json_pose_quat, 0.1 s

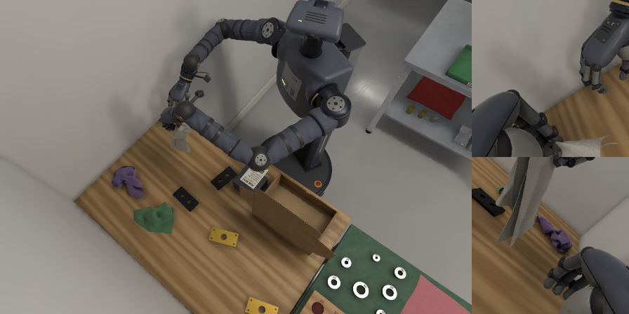R 552 -228 170, 15 8 -99, 86 49 17, 35, tips 15 22 124, 21 72 125, 4 72 125, -13 72 122, -28 74 109. L 610 -75 289, 0 0 -100, -49 87 0, 0, tips 13 -40 124, 21 -51 126, 3 -52 126, -13 -47 122, -27 -49 110. Base. Camera 643 687 1386, -15 -42 -89, -90 43 -5
{"right": {"position": [0.552, -0.228, 0.170], "rotation": [0.043, 0.500, 0.862, 0.074], "gripper": 0.035, "thumb": [0.015, 0.022, 0.124], "index": [0.021, 0.072, 0.125], "middle": [0.004, 0.072, 0.125], "ring": [-0.013, 0.072, 0.122], "little": [-0.028, 0.074, 0.109]}, "left": {"position": [0.610, -0.075, 0.289], "rotation": [0.001, 0.255, -0.967, -0.001], "gripper": 0.000, "thumb": [0.013, -0.040, 0.124], "index": [0.021, -0.051, 0.126], "middle": [0.003, -0.052, 0.126], "ring": [-0.013, -0.047, 0.122], "little": [-0.027, -0.049, 0.110]}, "base": [0.000, 0.000, 0.000]}

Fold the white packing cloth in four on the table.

{"right": {"position": [0.550, -0.225, 0.173], "rotation": [0.045, 0.499, 0.862, 0.073], "thumb": [0.015, 0.021, 0.125], "index": [0.021, 0.073, 0.125], "little": [-0.028, 0.075, 0.109]}, "left": {"position": [0.606, -0.071, 0.292], "rotation": [0.000, 0.256, -0.967, 0.002], "thumb": [0.019, -0.071, 0.109], "index": [0.019, -0.032, 0.117], "middle": [0.005, -0.042, 0.120]}, "base": [-0.024, -0.001, 0.090]}
